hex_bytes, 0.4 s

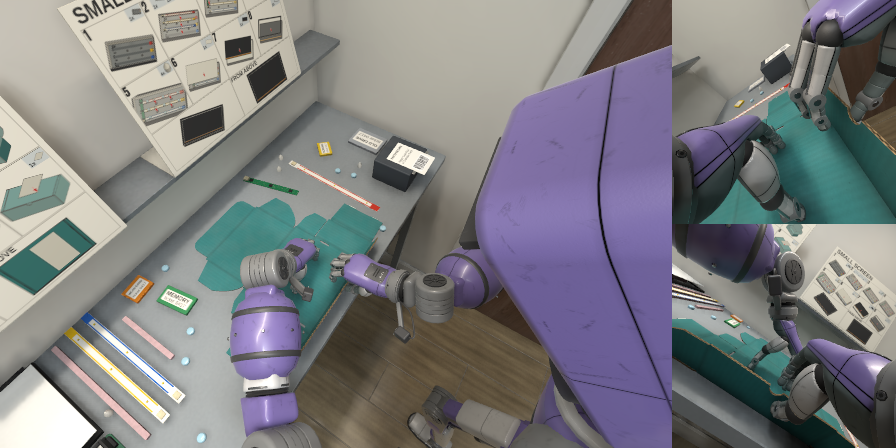R 18 714 322, -39 89 25, -75 -46 47, 24, tips 15 27 124, 21 66 125, 4 66 125, -12 67 122. L -71 754 367, -1 100 2, -39 1 -92, 80, tips 14 2 124, 21 -93 125, 4 -92 125, -13 -95 122. Base. Camera 1620, 0 83 56, 100 0 0

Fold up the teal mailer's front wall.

89477883399482060AC057FE80E80080080080080080080080080080080080080080080080033E80082F7FF8077F47FF8067F3801800800800800800800
